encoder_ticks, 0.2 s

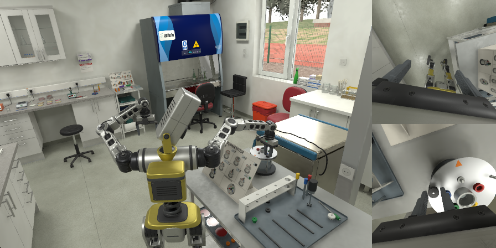R joints 102 23 106 58 70 79 -15, 388 -631 171, 0 0 -100, 89 46 0, 32. L joints 107 39 -74 98 -71 114 -115, 407 165 373, 0 0 -100, 0 -100 0, 110. Torso joints 488. Base. Camera -976 -141 1004, 92 3 -39, 1 -100 -7
3203,2314,3253,2711,2841,2945,1872,32,3270,2491,1205,3167,1238,3343,745,110,488,0,0,2048

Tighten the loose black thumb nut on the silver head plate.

3233,2321,3289,2712,2789,2920,1553,32,3272,2490,1206,3165,1239,3345,744,110,486,0,0,2048
